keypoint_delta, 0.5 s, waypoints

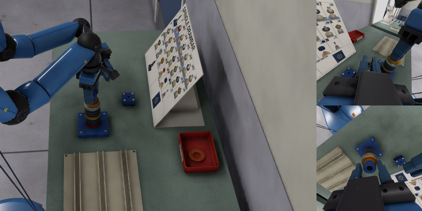R -155 1154 1163, 0 100 0, 22 0 98, 47. L -102 1156 1270, 54 34 -77, -82 0 -57, 14. Base. Camera 2175, 5 71 70, 100 -6 0

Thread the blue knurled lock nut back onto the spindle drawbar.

R499501500557499512447499488 L500500500511500508488500492 B500500500
